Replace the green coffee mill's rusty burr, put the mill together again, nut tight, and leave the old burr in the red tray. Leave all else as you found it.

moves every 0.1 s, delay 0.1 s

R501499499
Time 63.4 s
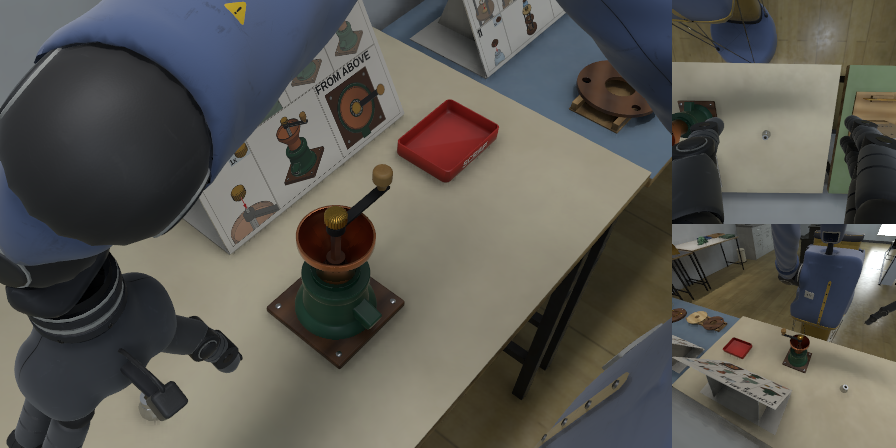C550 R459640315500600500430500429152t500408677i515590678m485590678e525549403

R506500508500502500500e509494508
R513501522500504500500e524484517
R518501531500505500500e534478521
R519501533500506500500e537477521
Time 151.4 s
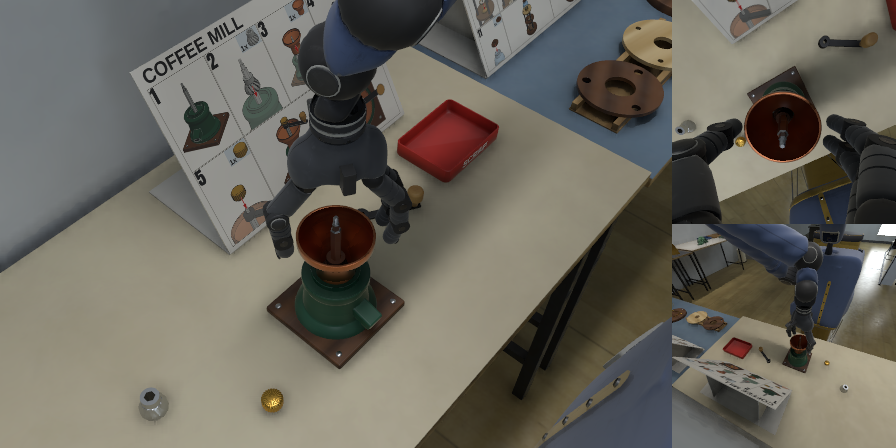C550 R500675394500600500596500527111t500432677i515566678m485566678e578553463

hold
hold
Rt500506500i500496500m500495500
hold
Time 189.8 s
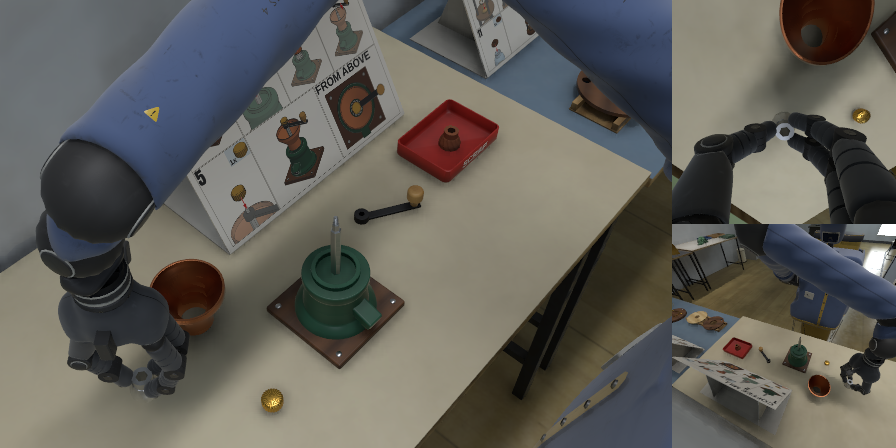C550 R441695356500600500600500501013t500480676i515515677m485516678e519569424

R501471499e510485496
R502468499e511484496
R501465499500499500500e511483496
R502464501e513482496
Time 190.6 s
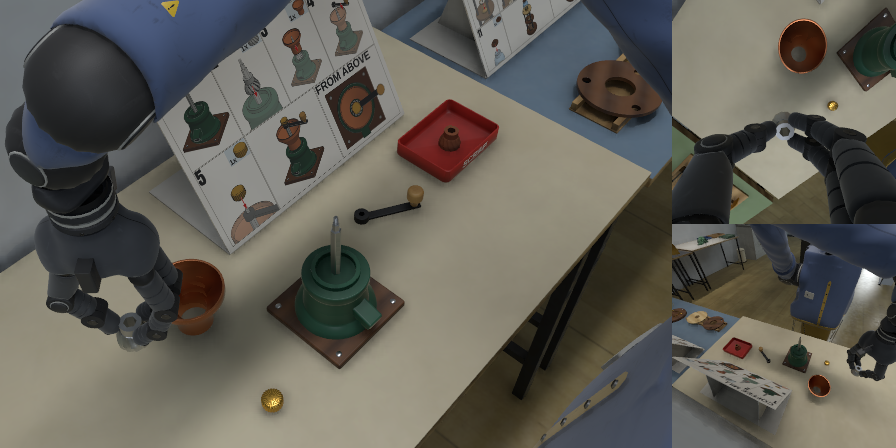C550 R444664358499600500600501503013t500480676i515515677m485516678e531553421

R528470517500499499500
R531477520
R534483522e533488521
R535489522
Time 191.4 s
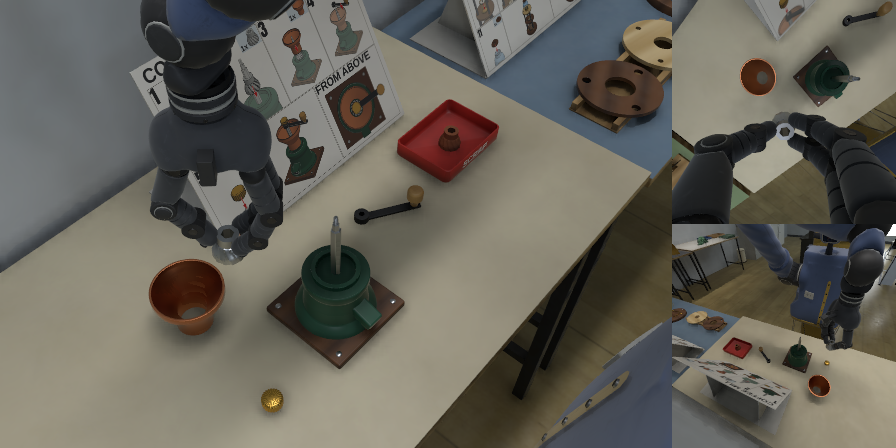C550 R472650376499600500600501505013t500480676i515515677m485516678e559543440

R530499518e528499519
R527499516500499499500e526501518
R525499515e524502516
R522498513e522501514
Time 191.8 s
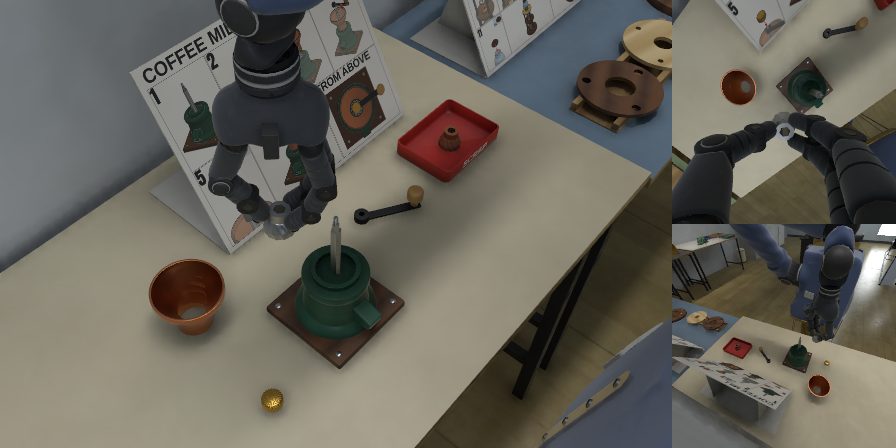C550 R485650384499600500600501506013t500480676i515515677m485516678e572542448

R520498513e521501513
R519498512
R519499511
R516501509
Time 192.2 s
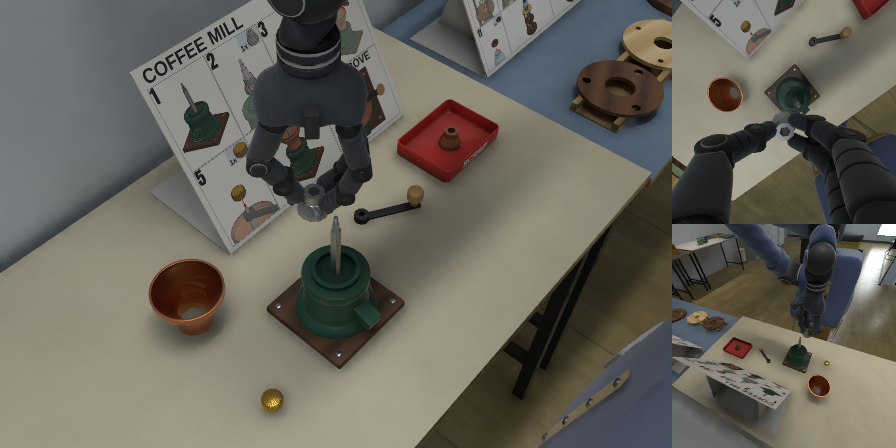C550 R493650390500600500600500506013t500480676i515515677m485516678e581543454

R513505508
R509508505
R505509502
R502508500
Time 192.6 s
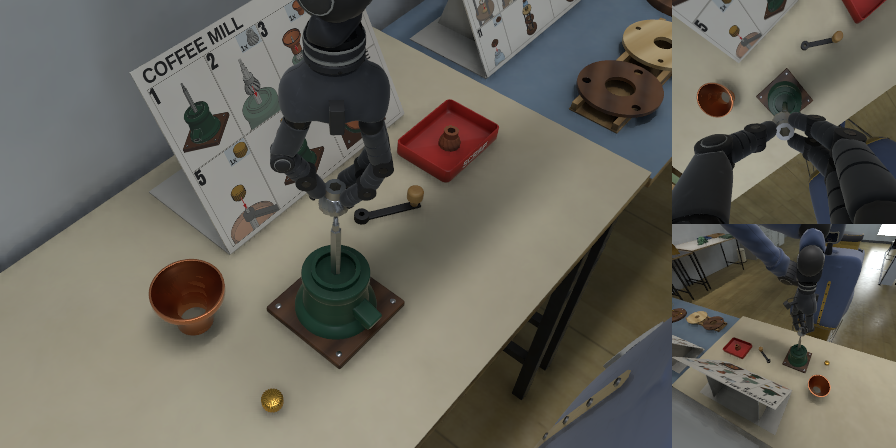C550 R499653394500600500600500506013t500480676i515515677m485516678e586545458

R501507498
R500505498
hold
hold
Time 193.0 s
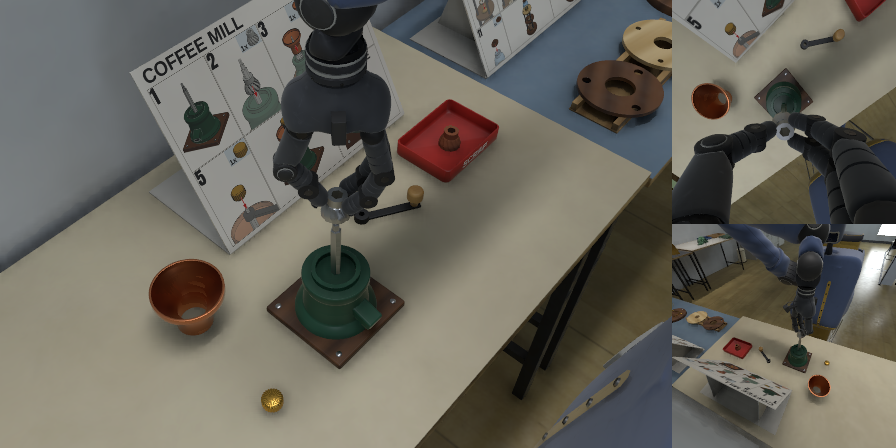C550 R499657394500600500600500506013t500480676i515515677m485516678e585546460

hold
hold
R500499498
hold
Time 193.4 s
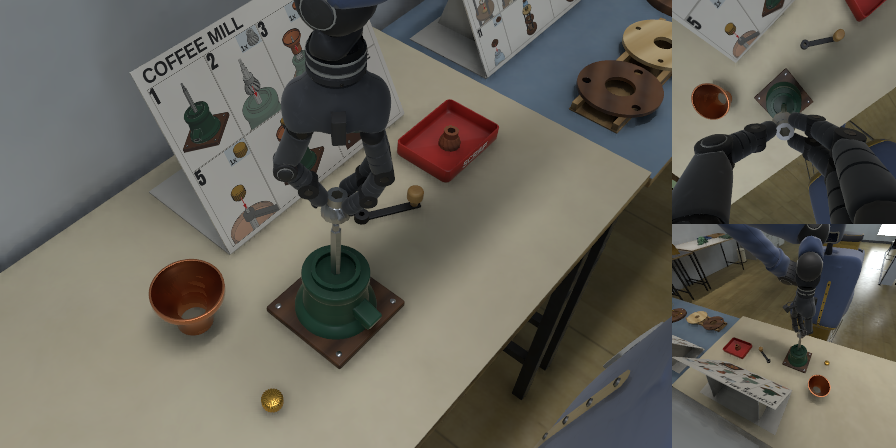C550 R499657394500600500600500506013t500480676i515515677m485516678e585546460

hold
hold
R499500498
R499501498
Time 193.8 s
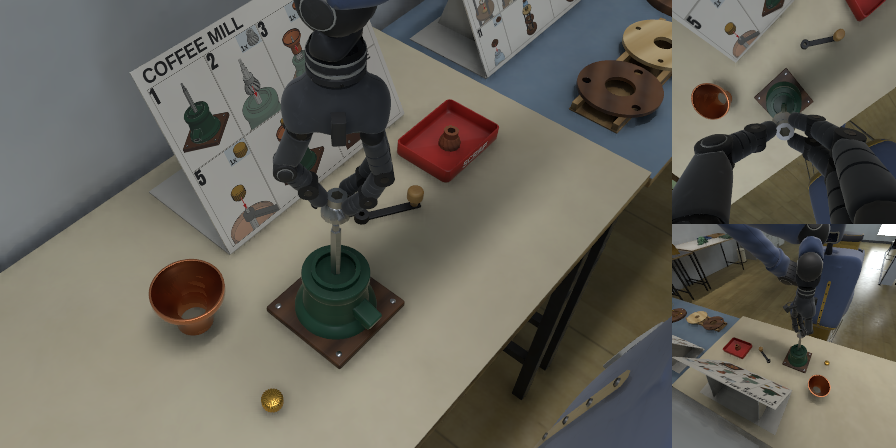C550 R499657394500600500600500506013t500480676i515515677m485516678e585547460

R499501499
R500501499
R500503498e501501501
R500504498e500501501
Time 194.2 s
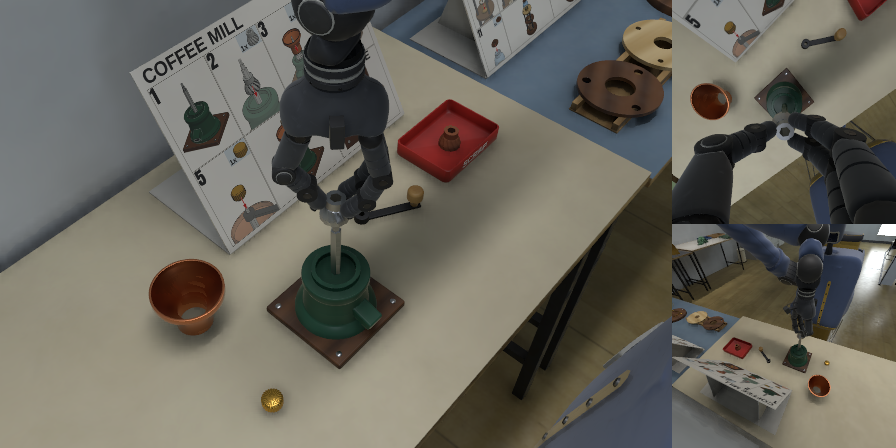C550 R499658394500600500600500506013t500480676i515515677m485516678e584547460

R500503499
R500503499
R500504498
R500504498
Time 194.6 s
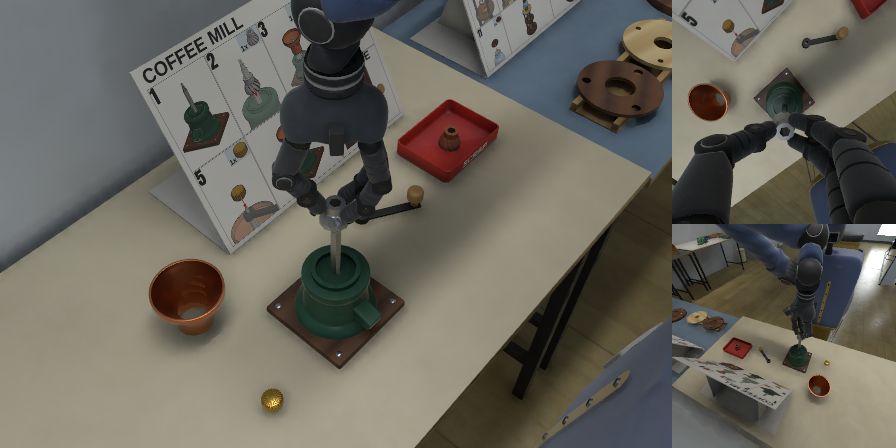C550 R499660394500600500600500506013t500480676i515515677m485516678e584547460

R500504498
R500504498
R500504498
R500504498
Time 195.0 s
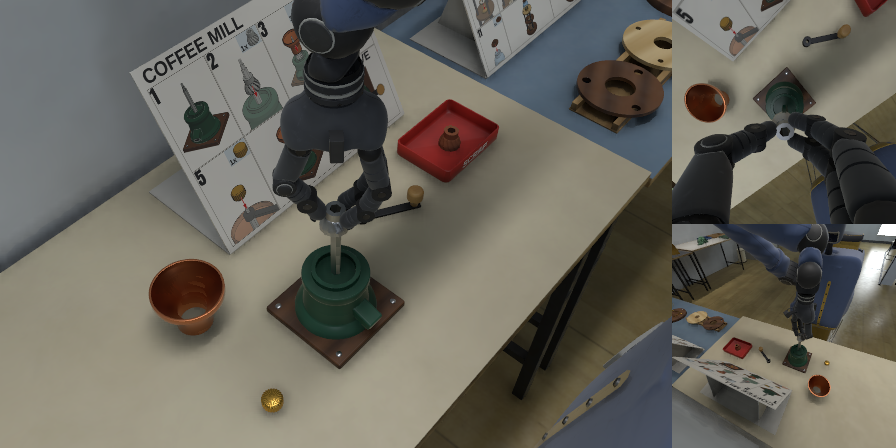C550 R499663394500600500600500506013t500480676i515515677m485516678e582549461

hold
hold
hold
R501499499
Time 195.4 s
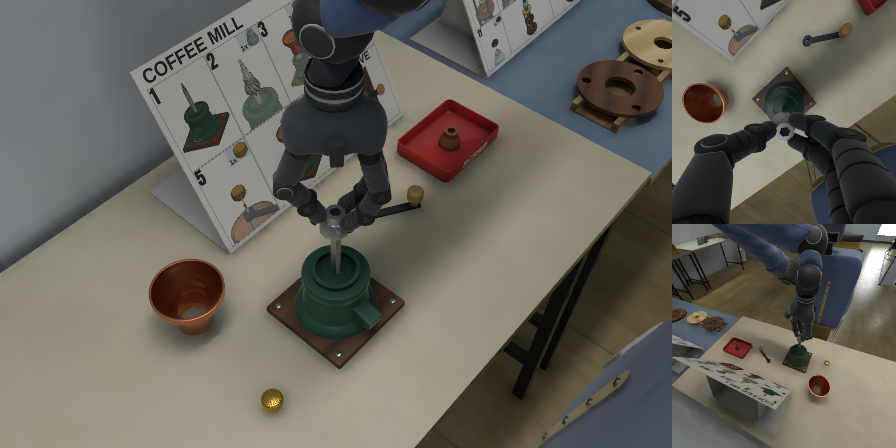C550 R499664394500600500600500506013t500480676i515515677m485516678e582549461

hold
R500500499
R500500499
R500500499
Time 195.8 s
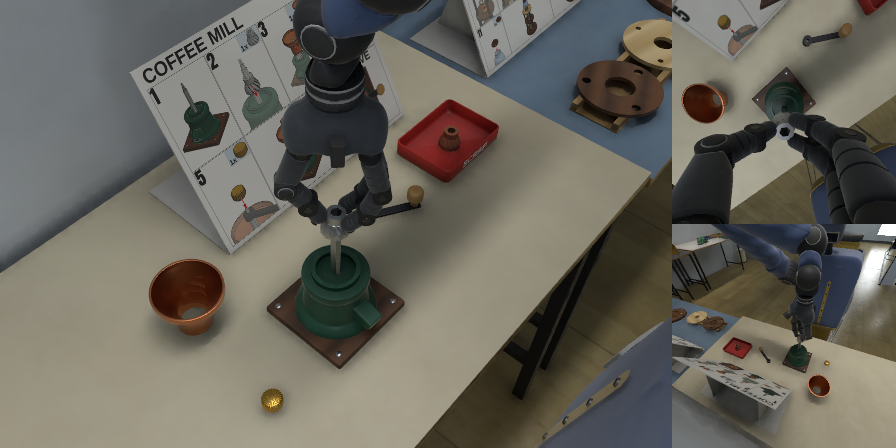C550 R499664394500600500600500506013t500480676i515515677m485516678e582550461

R500500499
R500500499
R500501499
R500501498
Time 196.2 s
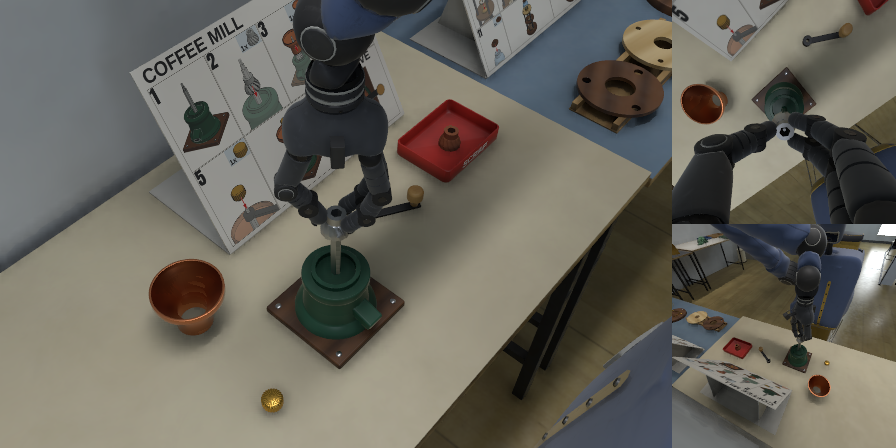C550 R499665394500600500600500506013t500480676i515515677m485516678e582550462

R500501498
R500501498
R500501498
hold
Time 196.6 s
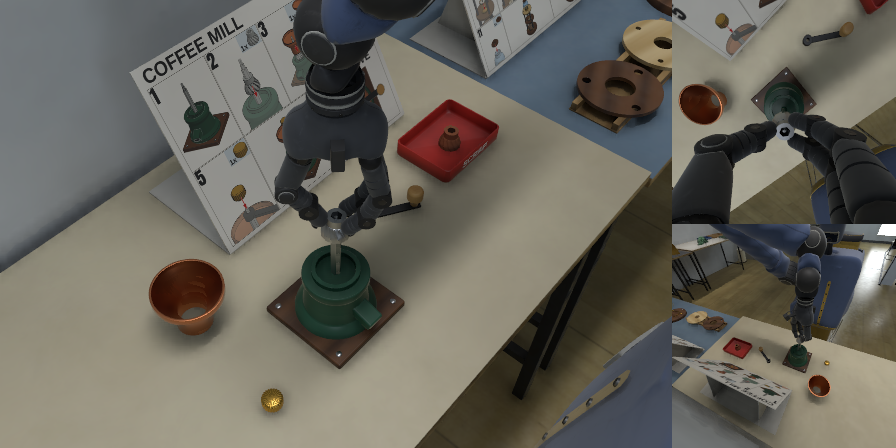C550 R499666394500600500600500506013t500480676i515515677m485516678e581551462

hold
hold
R500501499
R500504499
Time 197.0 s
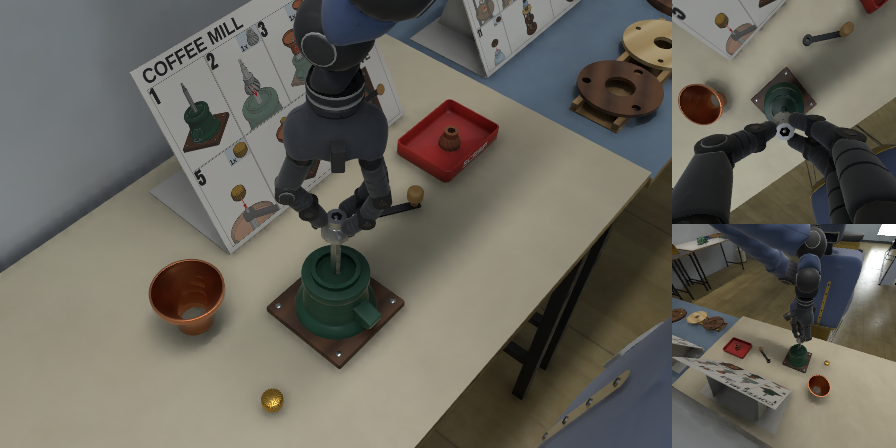C550 R499666394500600500600500506013t500480676i515515677m485516678e581551462

R500505499
R500504498
R500504498
R500504498
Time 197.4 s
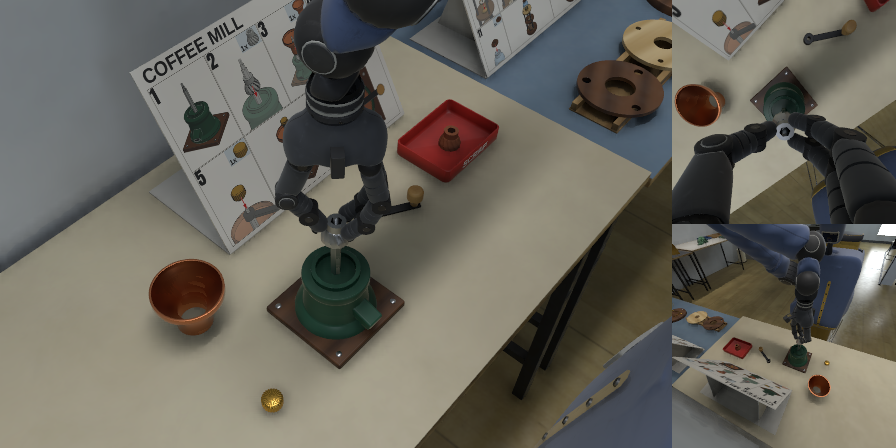C550 R499668394500600500600500506013t500480676i515515677m485516678e580552463

R500504498
R500504498
R500504498
R500504498
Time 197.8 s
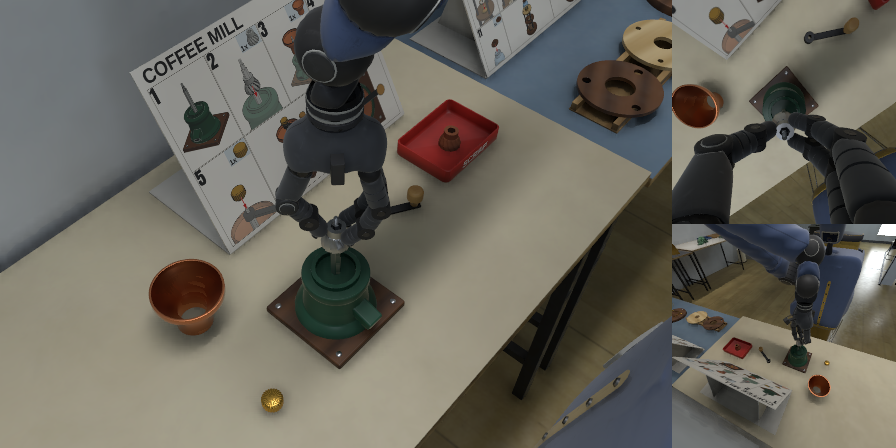C550 R499671394500600500600500506013t500480676i515515677m485516678e578553463

hold
R500500498e502500501
hold
hold
